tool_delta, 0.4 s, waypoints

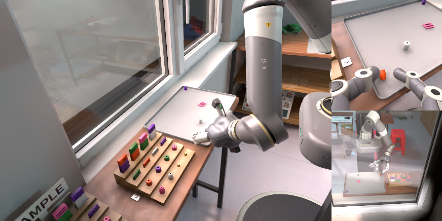R 96 507 594, -39 60 70, 87 0 48, 23, tips 0 -24 176, 30 123 159, 0 22 178, -30 125 157. Camera 552, -5 56 83, 100 8 0

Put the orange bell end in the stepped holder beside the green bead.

R490499507500500500501t500499500i500502498m500500500r500500500
